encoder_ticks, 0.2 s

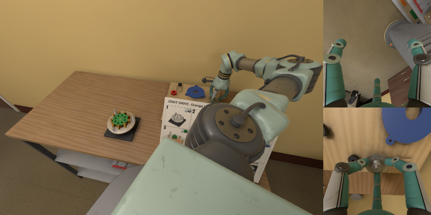R joints 97 116 -116 79 -113 83 -143, 106 -738 58, 0 0 -100, -12 -99 0, 41, tips 0 -28 146, 25 14 147, -25 14 146. L joints 112 60 -74 122 -120 147 -80, 345 291 384, 0 0 -100, 0 -100 0, 142, tips 0 82 147, 71 -41 147, -71 -41 147. Torso joints 443. Base. Head -58 48. Camera 64 -69 627, 35 -57 -74, -85 -53 0
3153,3363,730,2946,759,2995,416,41,0,-28,146,25,14,147,-25,14,146,3319,2732,1202,3436,685,3716,1140,142,0,82,147,71,-41,147,-71,-41,147,443,0,0,2048,1386,2594

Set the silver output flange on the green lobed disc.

3153,3363,730,2946,760,2995,416,39,0,-26,146,23,13,147,-23,13,146,3320,2732,1202,3435,685,3716,1140,142,0,82,147,71,-41,147,-71,-41,147,443,0,0,2048,1387,2594
